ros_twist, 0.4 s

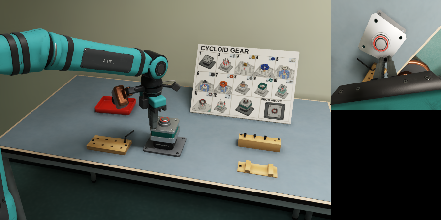R 512 -354 112, 0 0 -100, -78 -63 0, 9. Camera -499 -557 749, 86 14 -49, 15 -99 -1

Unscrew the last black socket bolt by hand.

twist: {linear: {x: 0.000, y: 0.000, z: 0.000}, angular: {x: 0.00, y: 0.00, z: 0.00}}
gripper: {position: 0.024}
